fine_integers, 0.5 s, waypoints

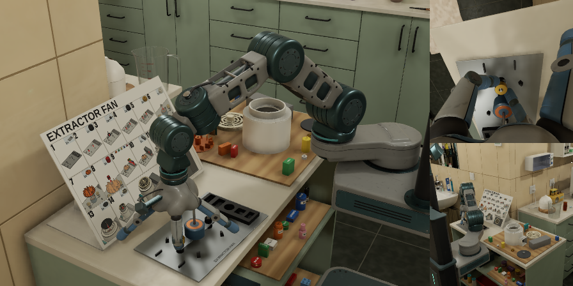R 391 525 46, 0 0 -100, 57 -82 0, 19, tips 0 -17 157, 125 0 137, 0 21 159, -127 0 135. Base. Camera -175 1287 797, 46 -75 -47, -86 -51 -1
39055,52453,4574,29944,9394,-70,1893,0,-1729,15693,12547,0,13654,0,2064,15864,-12704,0,13509,0,0,0

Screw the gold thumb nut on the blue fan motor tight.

39166,52278,4561,29288,11316,-69,2204,0,-2016,15718,12555,0,13645,0,2255,15861,-12725,0,13486,-6,0,0
